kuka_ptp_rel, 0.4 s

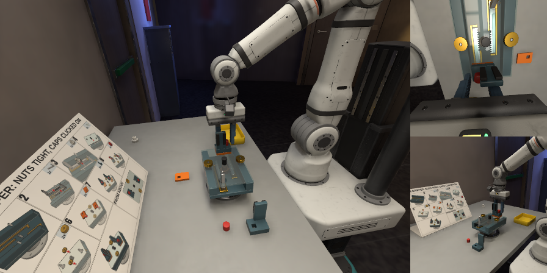R joints 4 -10 133 0 57 87, 358 -18 136, -1 0 -100, 100 -1 -1, 32. Torso joints 380. Base. Camera 481 508 474, -9 -86 -51, -99 14 -6

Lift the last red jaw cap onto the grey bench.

PTP_REL {A1 0.04, A2 -0.08, A3 0.12, A4 -0.01, A5 0.02, A6 -0.04}
GRIP(0.0)
